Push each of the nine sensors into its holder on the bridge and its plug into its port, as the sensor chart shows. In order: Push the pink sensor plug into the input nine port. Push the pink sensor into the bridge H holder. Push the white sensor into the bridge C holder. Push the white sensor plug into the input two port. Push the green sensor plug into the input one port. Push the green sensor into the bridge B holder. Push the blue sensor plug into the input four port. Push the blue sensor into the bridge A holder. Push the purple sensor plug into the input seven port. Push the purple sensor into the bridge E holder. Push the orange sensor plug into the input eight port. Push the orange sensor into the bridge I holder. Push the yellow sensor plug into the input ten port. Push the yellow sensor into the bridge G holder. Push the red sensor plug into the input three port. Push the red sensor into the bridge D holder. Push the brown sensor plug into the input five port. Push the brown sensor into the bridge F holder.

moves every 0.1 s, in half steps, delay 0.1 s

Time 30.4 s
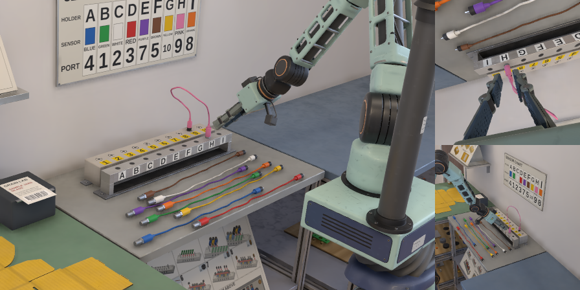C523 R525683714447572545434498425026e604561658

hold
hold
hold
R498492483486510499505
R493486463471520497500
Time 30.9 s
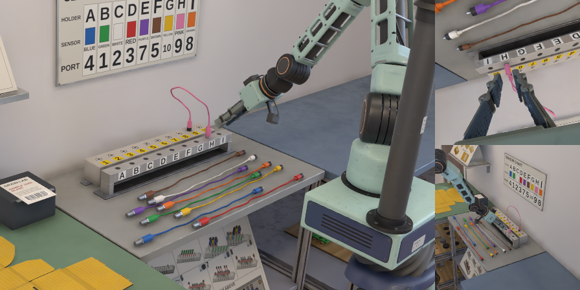C523 R525683714447572545434498425026e605560657

R482488446462526498500
R473496437458530498500
R465500435458532498500
R460500435458530498500
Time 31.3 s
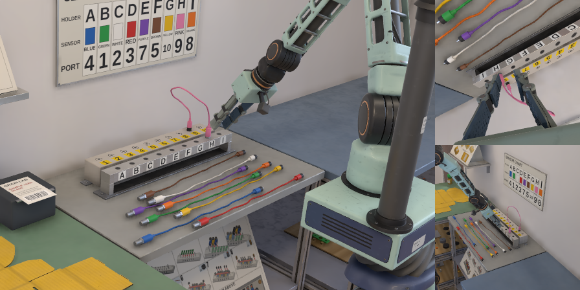C523 R521681702456584532420479444031e591552643

R461504437457530496500
R463506440457530496500
R463510440458530498500
R463512440455530497500
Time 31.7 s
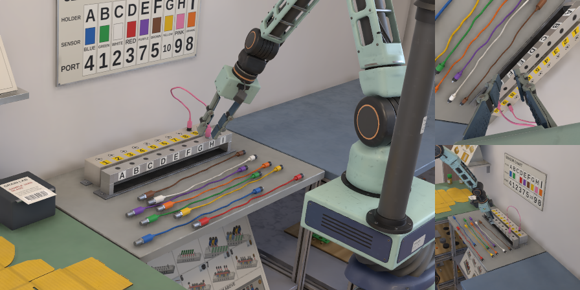C523 R514682690463592515410469469031e581551638

R462514443457530496500
R462516443458530498500
R463518445458530498500
R463520445456530499500
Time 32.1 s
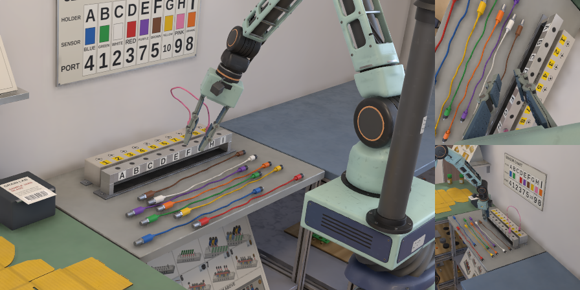C523 R506685677466594492406466502031e573555640

R464522447458530498500
R465524448458530498500
R463528447456530499500
R464532451457530500500
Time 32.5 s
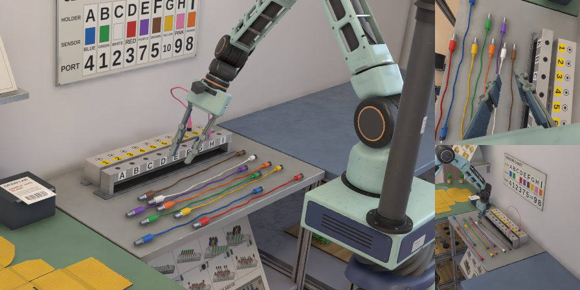C523 R497690663464587468410477538031e566564648

R470538457459530500500
R475540461459530500500
R482538476463526499500
R493532490472520499500
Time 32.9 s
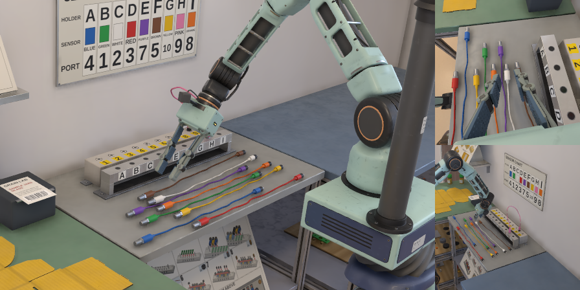C523 R490698654456575451422494562031e563576659

R498518496486512499500
R500506500496504500500
hold
hold
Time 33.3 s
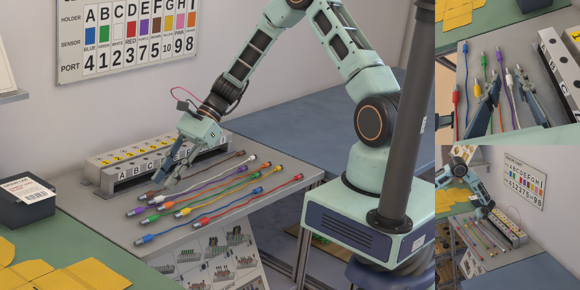C523 R490702653452570447426501568031e563579661

R498514496502500499491
R496526493502502499500
R495528491
R497524495501502502500
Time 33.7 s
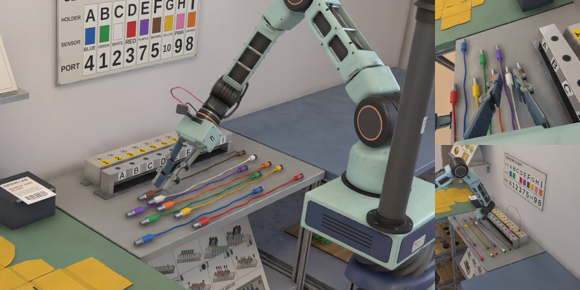C523 R489705652452571448427501568022e562582663

R498520496
R500516500
R498512501
R500508500
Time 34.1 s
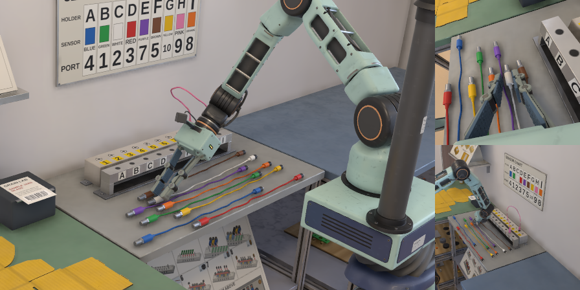C523 R489709652451571449427500568022e562584664

R500504500
hold
R500500500500500500478
hold
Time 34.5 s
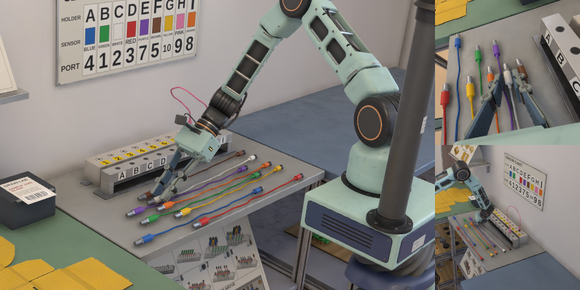C523 R489710652451571449427500569022e561585664

hold
hold
hold
hold
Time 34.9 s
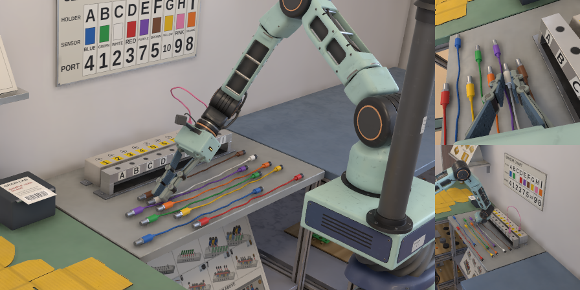C523 R489710652451571449427500569015e561585664

hold
hold
hold
hold
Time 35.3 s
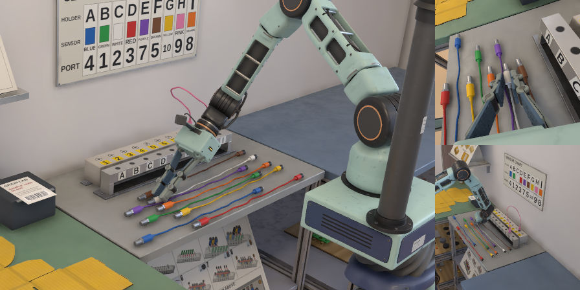C523 R489710652451571449427500569014e561585664

hold
hold
hold
hold
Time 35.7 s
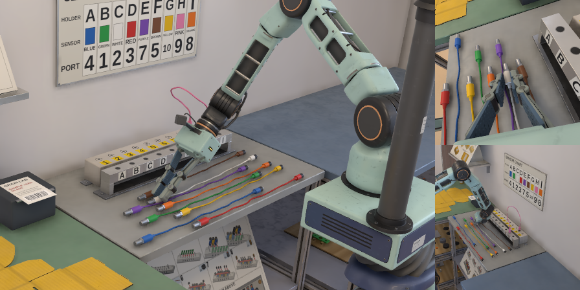C523 R489710652451571449427500569014e561585664

R499486498521486500500
R500472496541470500500
R499460494555460500500
R498456496558458503500
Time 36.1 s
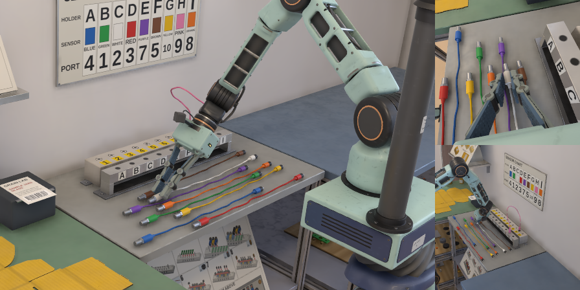C523 R489706651458580457418486556014e559574654

R500454500560456502500
R501454502562456501500
R501456502560456502500
R501456506560456502500
